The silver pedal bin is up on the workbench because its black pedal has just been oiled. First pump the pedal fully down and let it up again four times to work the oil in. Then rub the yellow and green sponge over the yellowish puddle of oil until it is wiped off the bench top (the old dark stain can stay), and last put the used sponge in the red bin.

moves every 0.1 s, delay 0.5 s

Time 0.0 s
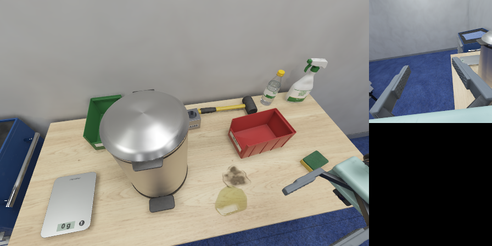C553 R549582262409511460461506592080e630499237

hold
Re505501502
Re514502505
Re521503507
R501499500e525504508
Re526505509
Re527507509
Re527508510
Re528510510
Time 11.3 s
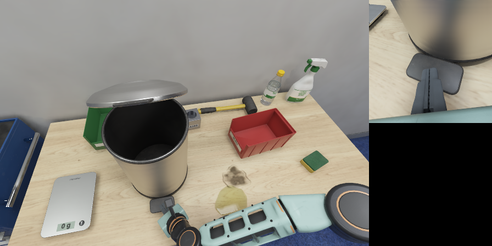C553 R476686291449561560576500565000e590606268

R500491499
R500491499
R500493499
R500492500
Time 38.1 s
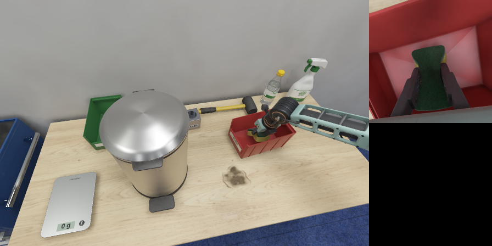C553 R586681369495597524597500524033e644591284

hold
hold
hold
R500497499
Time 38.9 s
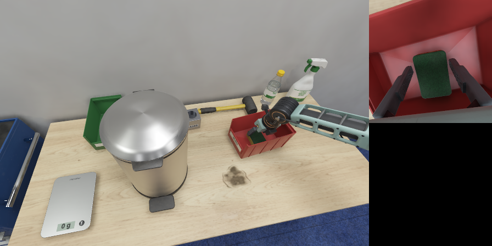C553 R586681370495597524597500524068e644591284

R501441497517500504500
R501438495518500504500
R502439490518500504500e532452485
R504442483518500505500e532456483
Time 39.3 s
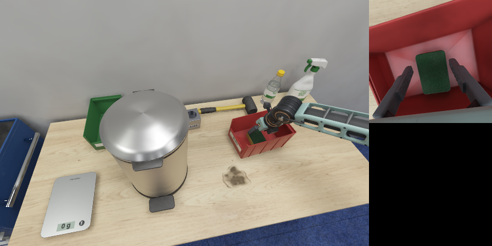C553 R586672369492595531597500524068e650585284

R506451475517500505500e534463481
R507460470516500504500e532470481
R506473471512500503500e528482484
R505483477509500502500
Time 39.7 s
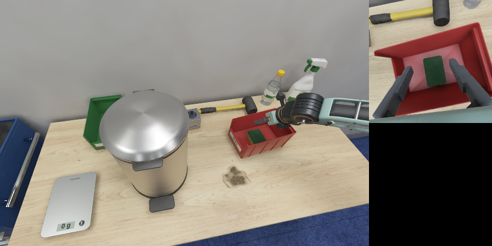C553 R587650368488584552597499524068e663566280

R503492487
R501497494
hold
R500500500500500500500
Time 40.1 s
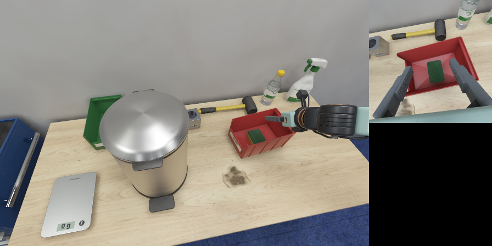C553 R589634357484571568597500524068e675554273

hold
hold
hold
hold
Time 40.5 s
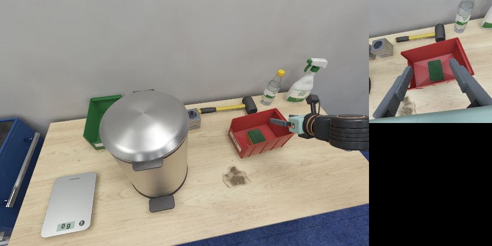C553 R590632354483568571597500524068e677553272

hold
hold
hold
hold
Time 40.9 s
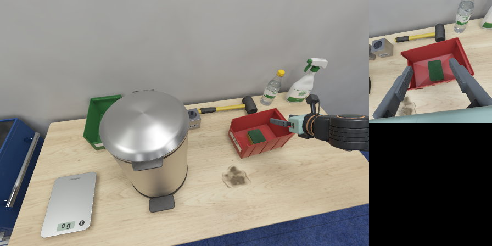C553 R590632354483568571597500524068e677553272

hold
hold
hold
hold
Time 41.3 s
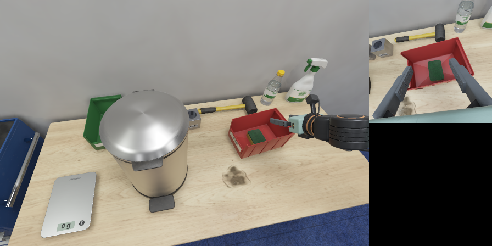C553 R590632354483568571597500524068e677553272

hold
hold
hold
hold
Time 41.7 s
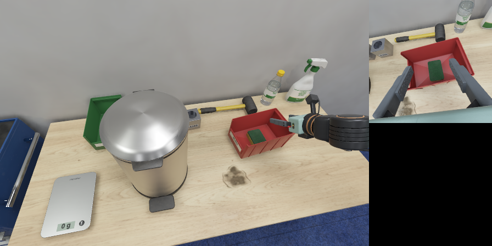C553 R590632354483568571597500524068e677553272

hold
hold
hold
hold
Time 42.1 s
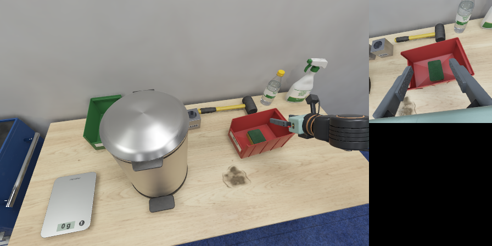C553 R590632354483568571597500524068e677553272

done
